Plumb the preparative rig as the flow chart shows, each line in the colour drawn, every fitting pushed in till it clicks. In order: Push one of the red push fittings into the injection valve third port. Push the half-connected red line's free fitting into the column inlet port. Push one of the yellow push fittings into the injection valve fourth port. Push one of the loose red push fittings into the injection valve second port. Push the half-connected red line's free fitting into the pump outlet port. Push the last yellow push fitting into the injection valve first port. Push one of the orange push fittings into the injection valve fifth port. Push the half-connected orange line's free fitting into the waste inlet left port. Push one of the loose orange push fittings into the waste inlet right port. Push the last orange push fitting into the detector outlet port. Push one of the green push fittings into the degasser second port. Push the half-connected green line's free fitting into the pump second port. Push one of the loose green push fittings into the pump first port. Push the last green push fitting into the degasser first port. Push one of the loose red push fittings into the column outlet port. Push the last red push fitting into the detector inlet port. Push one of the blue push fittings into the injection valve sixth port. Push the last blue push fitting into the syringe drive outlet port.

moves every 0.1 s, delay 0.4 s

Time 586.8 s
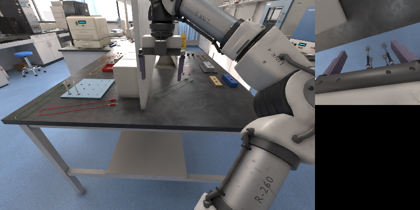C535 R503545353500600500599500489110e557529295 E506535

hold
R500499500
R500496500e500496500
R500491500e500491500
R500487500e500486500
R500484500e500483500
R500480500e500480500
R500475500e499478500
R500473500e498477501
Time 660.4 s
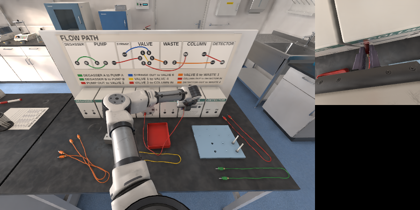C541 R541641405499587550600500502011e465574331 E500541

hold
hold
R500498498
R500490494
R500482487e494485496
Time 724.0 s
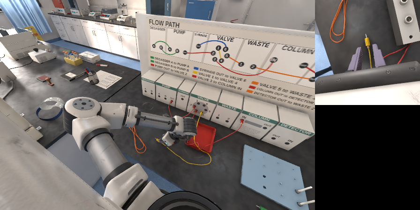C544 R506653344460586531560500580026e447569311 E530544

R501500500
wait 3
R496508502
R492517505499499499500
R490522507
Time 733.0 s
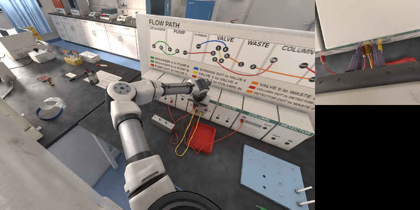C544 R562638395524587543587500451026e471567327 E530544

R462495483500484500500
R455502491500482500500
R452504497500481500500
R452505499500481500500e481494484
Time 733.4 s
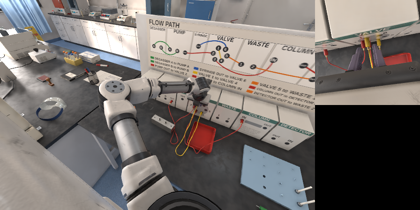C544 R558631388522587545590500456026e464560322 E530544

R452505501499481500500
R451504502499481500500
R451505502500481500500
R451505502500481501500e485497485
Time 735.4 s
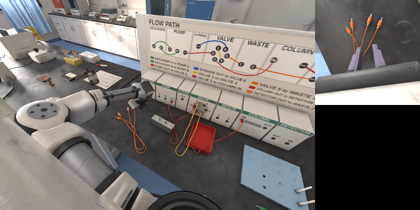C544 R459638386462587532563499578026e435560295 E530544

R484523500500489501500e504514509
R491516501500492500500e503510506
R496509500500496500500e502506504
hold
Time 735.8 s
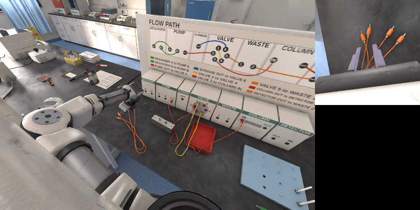C544 R444648386455587521542500591026e435568297 E530544

hold
hold
R490502503500501500494
R480506507
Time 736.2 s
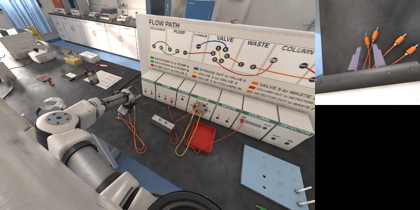C544 R441653386453587516533500594026e436571299 E530544

R473509509500501500500
R473510509500502500504e499508500
R479512507e500508501
R488514504e501508502
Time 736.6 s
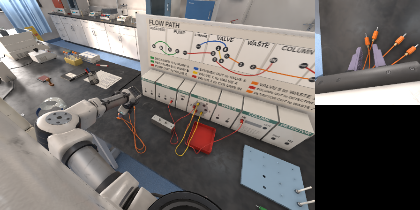C544 R438654387453586517534500594026e436572298 E530544

R495514502
R499512501
R504509498
R508506497
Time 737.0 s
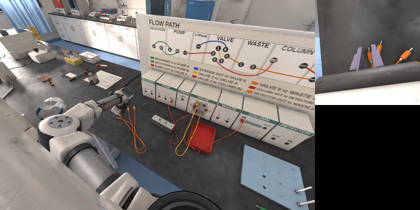C544 R429658390453587517535500594020e436575299 E530544

R511503495
R512501495
R512501495
R510500496
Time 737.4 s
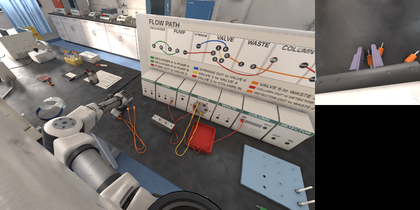C544 R429663390453587518536500593020e436577299 E530544

R507500497
R503500499
hold
hold
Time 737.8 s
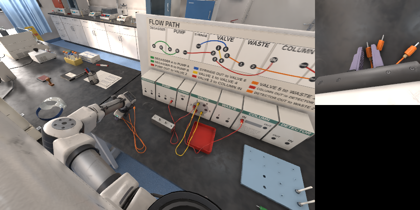C544 R434663388453586518536500593020e436577299 E530544

hold
R500500500500500500480
hold
hold
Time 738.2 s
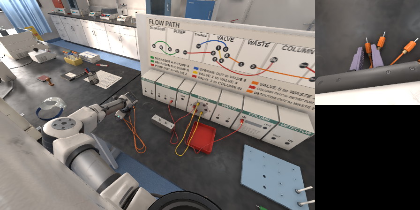C544 R435663388453586518536500593020e436577299 E530544

hold
hold
hold
R500496500
R500490500e500492500
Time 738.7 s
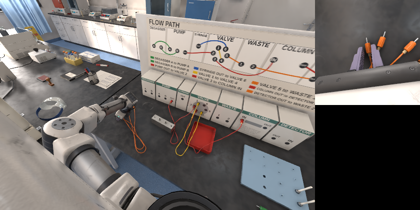C544 R435663388453586518536500593012e436577299 E530544

R500482500e499485497
R500476500
R500475500
R500476501
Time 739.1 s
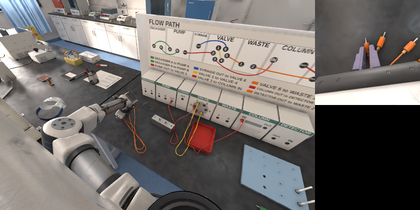C544 R435662388453587518535500593011e436576299 E530544

R499482500
hold
hold
hold
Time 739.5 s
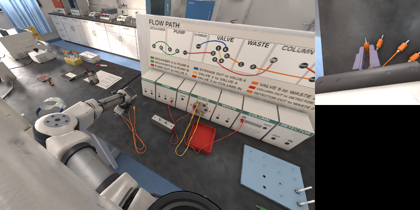C544 R435652388453586518536500593011e435570297 E530544

hold
Re498506498
Re494522494
R500500500e492536492
hold
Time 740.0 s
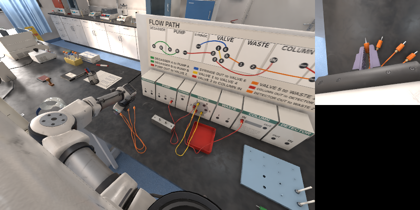C544 R435650388453587518536500593011e435569297 E530544

hold
hold
hold
hold
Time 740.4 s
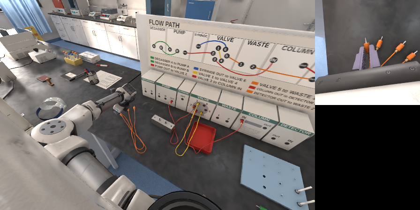C544 R435650388453587518536500593011e433579295 E530544

hold
hold
hold
hold
hold
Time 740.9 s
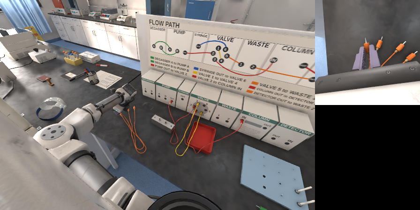C544 R435650388453586518536500593011e433579295 E530544

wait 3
R500486500501504501500
R500470500501509502500
R500455500502513503500
R500448500502515504500
R500443500502517504500
R499441500503518504500
R499440500503518504500
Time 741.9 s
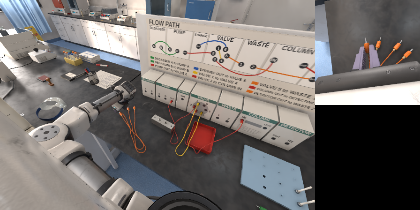C544 R435640388453585524545500589011e431574291 E530544

R499440500504518504500
R500440500504518504500e490548489
R500441499504518504500
R496442498504517503500
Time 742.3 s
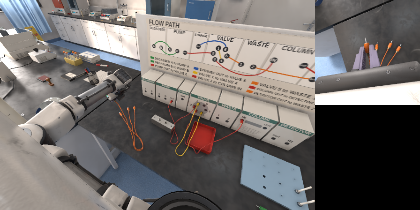C544 R435616388456581539566500575011e427564281 E530544

R497438499505518504500
R502440499505518502500
R503441498505518502500
R504441497505518502500
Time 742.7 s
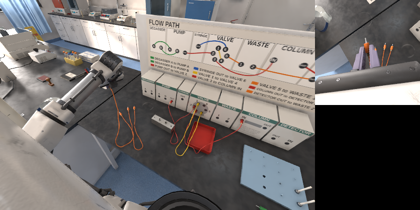C544 R435591387464576554583500556011e424573276 E530544

R506441495505518502500e510539534
R510441493506518501500e534574578
R511448493505518500500e530542562
R513447492505518501500e514488526
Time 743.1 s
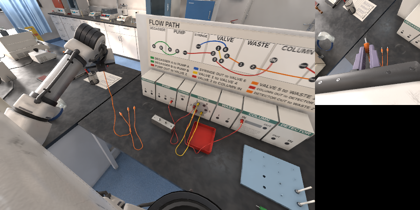C544 R436567387477571566595500533011e423568273 E530544

R513439487505517501500e503464506
R515441487506518499500e505464507
R516443491506519499500e507463507
R515444492506519499500e509463506
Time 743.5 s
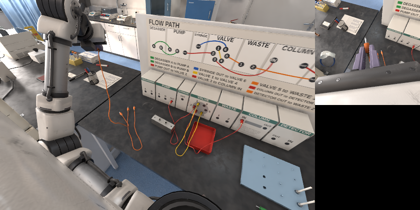C544 R441543383495565576600500506011e432581292 E530544

R514443490506518499500e511460506
R513452491505515499500e511466504
R510464493503511499500
R508471495503509499500
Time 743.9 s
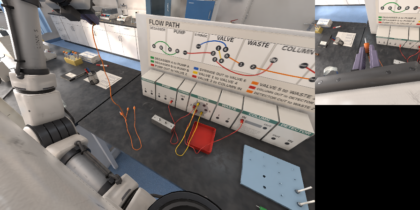C544 R447519379516559579598500480011e434566295 E530544

R508471495503509499500
R509470494503509499500
R509471493502509498500
R509471493502509498500
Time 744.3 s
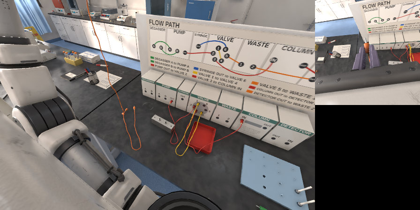C544 R451502376531555577593500463011e439553297 E530544

R511471493503509499500
R518470487504511498500
R527470481504514497500e517480504
R537475474504517497500e512488505
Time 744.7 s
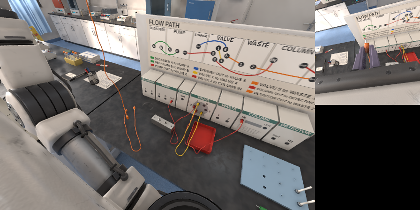C544 R455490373543552574587499451011e444543297 E530544

R546481469504518497500e505498504
R550488465504519496500e495508501
R552493463503520495500e490512499
R552497463503520495500e491514502
